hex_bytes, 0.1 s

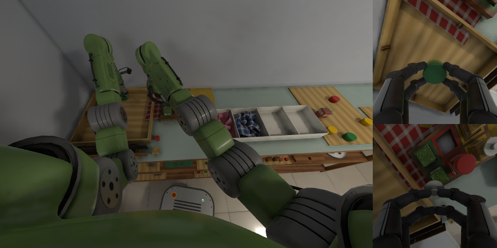R -141 510 472, 0 100 1, 89 0 -45, 8, tips 18 -13 130, 18 11 131, -18 6 128, -18 -6 128. L -360 505 519, -5 100 -2, 52 0 -85, 30, tips 18 23 146, 18 -23 146, -18 -23 146, -18 23 146. Base. Head 9 57. Camera 669, 0 84 54, 100 0 0

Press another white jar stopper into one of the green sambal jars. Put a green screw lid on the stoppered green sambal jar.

800800800800800800FFF800800800800800800800800800800800800800800800800800800E14800800800800800800800800800800800800800800800800800
